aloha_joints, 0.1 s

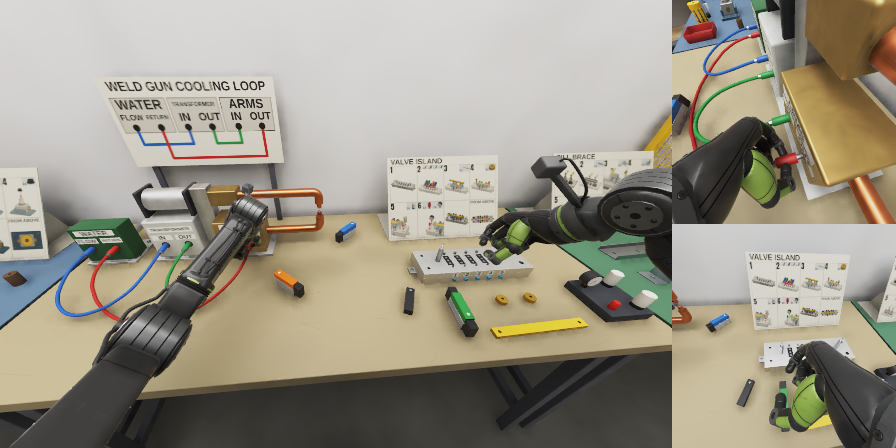R joints 38 74 -7 119 79 -87 70, 436 -330 214, 9 50 -86, 89 -42 -15, 19, tips 17 23 106, 17 71 108, 6 44 74, -10 40 66, -22 39 59. L joints 63 13 -39 60 10 -100 124, 679 229 53, 46 -19 -87, 7 -97 25, 4, tips 17 -31 108, 19 -55 110, 6 -45 63, -10 -43 56, -22 -42 51. Torso joints 381. Base. Head -4 34. Camera 109 -8 519, 83 -6 -56, -7 -100 0
[1.100, 0.225, -0.680, 1.048, 0.179, -1.750, 2.161, 0.04, 0.017, -0.031, 0.108, 0.019, -0.055, 0.110, 0.006, -0.045, 0.063, -0.010, -0.043, 0.056, -0.022, -0.042, 0.051, 0.655, 1.291, -0.130, 2.083, 1.382, -1.515, 1.223, 0.20, 0.017, 0.023, 0.106, 0.017, 0.071, 0.108, 0.006, 0.044, 0.074, -0.010, 0.040, 0.066, -0.022, 0.039, 0.059, 0.381, 0.000, 0.000, 0.000, -0.070, 0.593]

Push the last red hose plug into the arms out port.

[1.106, 0.220, -0.681, 1.034, 0.178, -1.742, 2.161, 0.00, 0.020, -0.046, 0.098, 0.024, -0.032, 0.092, 0.006, -0.045, 0.062, -0.010, -0.044, 0.055, -0.021, -0.041, 0.051, 0.658, 1.289, -0.133, 2.082, 1.380, -1.517, 1.222, 0.20, 0.017, 0.023, 0.106, 0.016, 0.071, 0.107, 0.006, 0.044, 0.074, -0.010, 0.040, 0.066, -0.021, 0.039, 0.059, 0.381, 0.000, 0.000, 0.000, -0.068, 0.593]
